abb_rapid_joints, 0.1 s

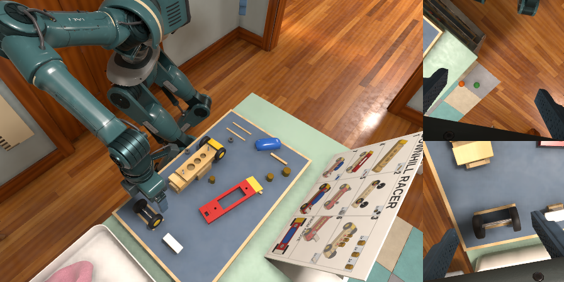R joints 31 126 -65 102 -62 60 -83, 207 -612 122, 0 0 -100, 86 -51 0, 91. L joints 110 10 -72 94 -68 109 -89, 352 -15 332, 0 0 -100, 0 100 0, 110. Torso joints 330. Base. Camera 420 -870 758, -12 58 -81, 98 20 0
T_ROB_R: MoveAbsJ [31.4,125.7,-64.7,102.1,-62.0,60.0,-83.0], vmax, fine, tool0;
T_ROB_R: g_MoveTo 91.4;
T_ROB_L: MoveAbsJ [109.7,10.4,-71.7,94.4,-67.8,109.1,-89.0], vmax, fine, tool0;
T_ROB_L: g_MoveTo 110.0;
Set_torso [330.0];
Set_base [0.0,0.0,0.0];

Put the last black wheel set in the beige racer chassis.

T_ROB_R: MoveAbsJ [32.1,123.7,-68.5,98.1,-62.0,58.5,-86.9], vmax, fine, tool0;
Set_base [-0.1,0.0,0.0];
